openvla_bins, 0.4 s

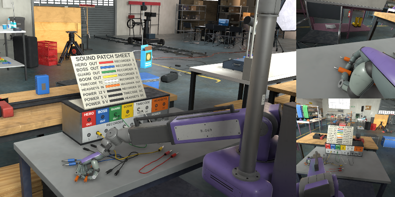R -271 361 1423, -4 97 -24, -100 -4 0, 0, tips 18 36 104, 19 58 104, 7 33 77, -8 29 69, -17 31 62. Base. Camera 751, 4 -96 -28

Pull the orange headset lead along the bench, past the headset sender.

128 125 127 128 128 128 0 128 131 127 129 125 126 128 128 127 128 128 126 128 128 126 128 128 128
